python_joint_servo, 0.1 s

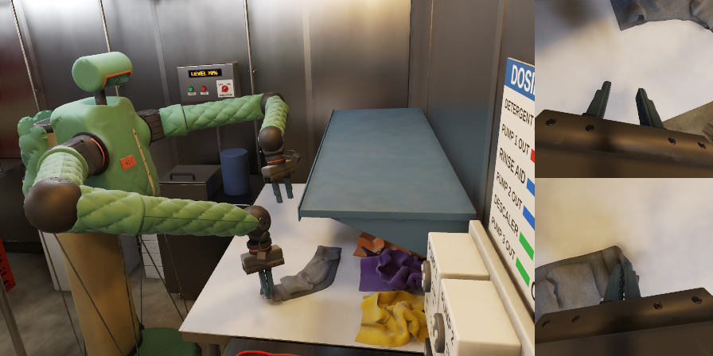R joints 104 55 -121 109 -101 69 -68, 759 -347 924, 14 -12 -98, -81 -58 -5, 4. L joints 95 34 -94 113 82 -78 48, 727 1 1063, 20 -13 -97, -53 -85 0, 40. Torso joints 709. Base. Camera 1104 -1336 1646, -29 89 -34, 96 28 -8
right.servo_j([1.810, 0.951, -2.120, 1.909, -1.768, 1.206, -1.190])
right.gripper.move(0.004)
left.servo_j([1.650, 0.590, -1.636, 1.968, 1.437, -1.355, 0.839])
left.gripper.move(0.040)
torso.move(0.709)
base.move(0.000, 0.000, 0.000)

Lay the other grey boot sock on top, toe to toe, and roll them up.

right.servo_j([1.824, 0.932, -2.114, 1.905, -1.766, 1.237, -1.182])
right.gripper.move(0.006)
left.servo_j([1.650, 0.591, -1.636, 1.970, 1.437, -1.355, 0.840])
